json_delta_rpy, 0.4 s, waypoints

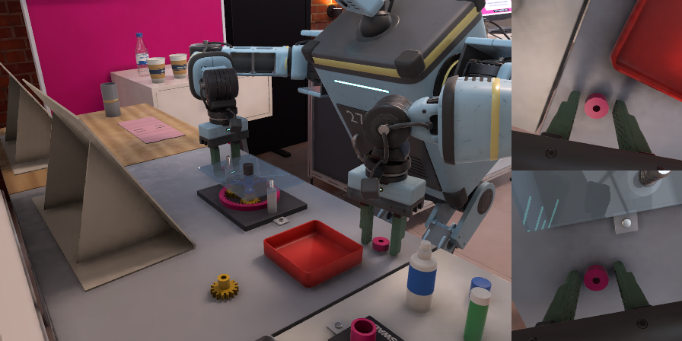R 458 -156 13, 0 0 -100, 100 8 0, 43. L 413 298 16, 0 0 -100, 23 -97 0, 42. Base. Camera 912 724 413, -48 -79 -38, -84 54 -4

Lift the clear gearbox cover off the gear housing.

{"right": {"position": {"x": 0.8, "y": 0.9, "z": 37.1}}, "left": {"position": {"x": -0.9, "y": 0.9, "z": 34.0}}, "base": {"forward": -0.1, "left": 0.0, "turn_left": 0.0}}
